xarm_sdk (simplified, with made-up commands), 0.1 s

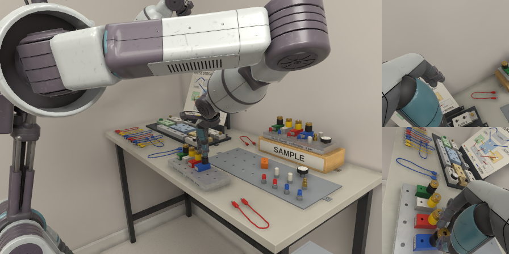R 549 -59 955, 2 3 -100, 56 82 4, 15, tips 21 39 154, 34 73 155, 9 75 154. L 752 159 1326, 0 0 -100, -100 0 0, 119, tips 22 14 152, 30 -130 154, 6 -130 154. Camera -125 -869 1372, 58 76 -29, 78 -62 -7
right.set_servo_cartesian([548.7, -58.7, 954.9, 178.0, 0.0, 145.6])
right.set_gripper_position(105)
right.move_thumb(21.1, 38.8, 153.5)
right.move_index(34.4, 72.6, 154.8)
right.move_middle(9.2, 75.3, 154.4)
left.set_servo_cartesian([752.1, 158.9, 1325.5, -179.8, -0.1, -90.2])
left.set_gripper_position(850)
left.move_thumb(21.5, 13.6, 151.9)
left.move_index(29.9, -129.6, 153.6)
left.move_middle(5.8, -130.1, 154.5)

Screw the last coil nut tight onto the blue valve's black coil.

right.set_servo_cartesian([548.7, -58.7, 950.8, 177.9, 0.0, 145.6])
right.set_gripper_position(3)
right.move_thumb(21.8, 49.6, 150.6)
right.move_index(33.3, 67.6, 153.1)
right.move_middle(9.0, 71.1, 152.9)
left.set_servo_cartesian([752.0, 159.1, 1325.4, -179.8, -0.1, -90.2])
